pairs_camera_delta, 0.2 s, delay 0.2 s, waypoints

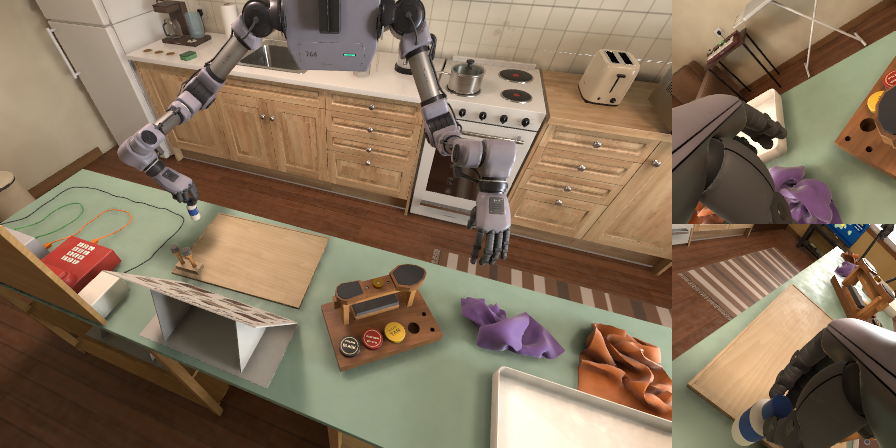R -511 -82 1123, 1 69 72, 98 15 -15, 14, tips 15 29 124, 22 59 126, 5 58 125, -12 42 57, -27 39 52. L 356 47 832, 1 69 72, 11 -72 69, 96, tips 15 12 123, 26 -105 124, 5 -106 125, -16 -106 122, -40 -102 103. Base. Camera 892, -1 -69 -72

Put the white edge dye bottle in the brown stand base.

R: position x=+9 y=+23 z=-106 rotation rx=+0.2 ry=+13.2 rz=+13.4 grip=-14 thumb thumb_x=+2 thumb_y=+17 thumb_z=-5 index index_x=-1 index_y=-10 index_z=-4 middle middle_x=+0 middle_y=-5 middle_z=-2 ring ring_x=+0 ring_y=+0 ring_z=+0 little little_x=+0 little_y=+1 little_z=-1 | L: position x=+0 y=+0 z=+0 | base forward=+0 left=+0 turn_left=+0.0
